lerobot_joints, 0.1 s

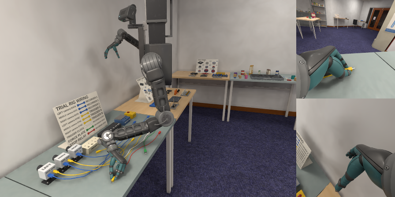R joints 111 89 -73 130 -89 91 -140, 399 -352 552, 0 0 -100, 100 0 0, 96, tips 15 -12 123, 21 106 124, 4 106 125, -13 107 122. L joints -18 5 15 97 -42 -98 160, 243 541 13, 19 62 -76, 94 -33 -3, 1, tips 18 -32 125, 16 -53 126, 7 -44 68, -10 -41 60. Torso joints 495. Base. Camera 24 1303 681, 4 -95 -30, -100 -3 -4
{"right_j1.pos": 110.7, "right_j2.pos": 89.1, "right_j3.pos": -72.6, "right_j4.pos": 129.6, "right_j5.pos": -89.5, "right_j6.pos": 91.0, "right_j7.pos": -139.5, "right_grip.pos": 100, "right_thumb_x.pos": 14.9, "right_thumb_y.pos": -12.1, "right_thumb_z.pos": 123.1, "right_index_x.pos": 21.1, "right_index_y.pos": 105.7, "right_index_z.pos": 124.2, "right_middle_x.pos": 3.9, "right_middle_y.pos": 106.3, "right_middle_z.pos": 125.3, "right_ring_x.pos": -12.5, "right_ring_y.pos": 106.7, "right_ring_z.pos": 121.6, "left_j1.pos": -17.7, "left_j2.pos": 4.7, "left_j3.pos": 15.4, "left_j4.pos": 97.3, "left_j5.pos": -42.3, "left_j6.pos": -97.9, "left_j7.pos": 159.7, "left_grip.pos": 1, "left_thumb_x.pos": 18.0, "left_thumb_y.pos": -32.4, "left_thumb_z.pos": 124.6, "left_index_x.pos": 16.2, "left_index_y.pos": -53.3, "left_index_z.pos": 125.9, "left_middle_x.pos": 6.6, "left_middle_y.pos": -43.6, "left_middle_z.pos": 68.2, "left_ring_x.pos": -9.9, "left_ring_y.pos": -40.6, "left_ring_z.pos": 60.3, "t1.pos": 494.7, "forward.pos": 0.0, "left.pos": 0.0, "turn_left.pos": 0.0}

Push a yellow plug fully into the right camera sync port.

{"right_j1.pos": 110.7, "right_j2.pos": 89.1, "right_j3.pos": -72.6, "right_j4.pos": 129.6, "right_j5.pos": -89.4, "right_j6.pos": 91.1, "right_j7.pos": -139.5, "right_grip.pos": 100, "right_thumb_x.pos": 14.9, "right_thumb_y.pos": -12.0, "right_thumb_z.pos": 123.1, "right_index_x.pos": 21.1, "right_index_y.pos": 105.6, "right_index_z.pos": 124.3, "right_middle_x.pos": 3.9, "right_middle_y.pos": 106.3, "right_middle_z.pos": 125.3, "right_ring_x.pos": -12.6, "right_ring_y.pos": 106.7, "right_ring_z.pos": 121.6, "left_j1.pos": -17.7, "left_j2.pos": 4.7, "left_j3.pos": 15.5, "left_j4.pos": 96.8, "left_j5.pos": -42.2, "left_j6.pos": -97.8, "left_j7.pos": 159.7, "left_grip.pos": 0, "left_thumb_x.pos": 16.5, "left_thumb_y.pos": -52.1, "left_thumb_z.pos": 117.8, "left_index_x.pos": 20.5, "left_index_y.pos": -33.7, "left_index_z.pos": 117.4, "left_middle_x.pos": 6.6, "left_middle_y.pos": -43.6, "left_middle_z.pos": 64.7, "left_ring_x.pos": -9.9, "left_ring_y.pos": -41.6, "left_ring_z.pos": 56.9, "t1.pos": 494.3, "forward.pos": 0.1, "left.pos": 0.0, "turn_left.pos": 0.0}
